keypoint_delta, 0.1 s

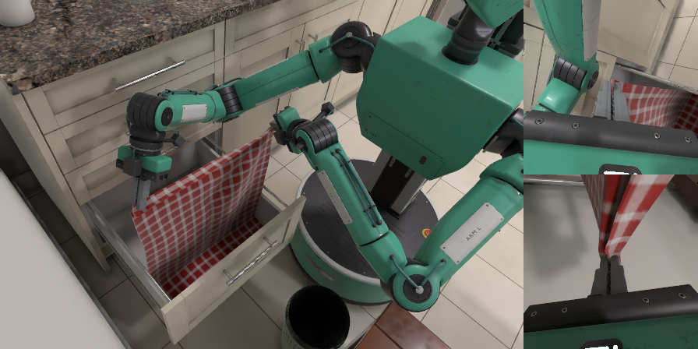R -205 677 457, -12 84 -53, 88 -15 -44, 2. L 108 654 726, -36 55 76, 51 79 -34, 2. Camera 1353, 8 76 64, 99 -11 0

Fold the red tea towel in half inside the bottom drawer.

R500500500504499498496500502 L500500500497497502502504498
